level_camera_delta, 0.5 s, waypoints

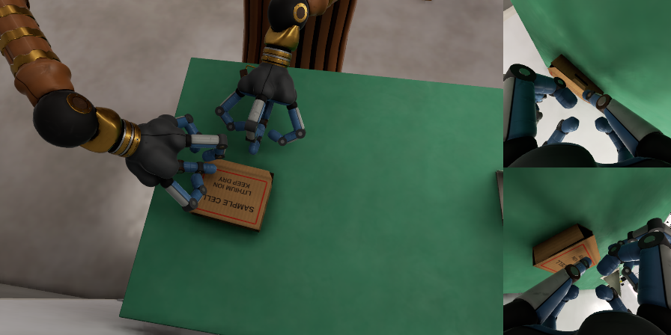R -108 623 255, 61 79 5, 78 -61 12, 16, tips 0 -1 180, 34 0 133, 0 35 132, -34 0 132. L -17 654 316, -26 59 -76, 18 80 56, 15, tips 0 0 179, 34 0 132, 0 -34 132, -34 0 132. Base. Camera 708, -3 93 38, 100 3 0

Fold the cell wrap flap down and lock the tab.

R498501502500503500499t500501500i500500500m500500500r500500501 L505508493500506500499i501500500m500500500r500500500 B500500500
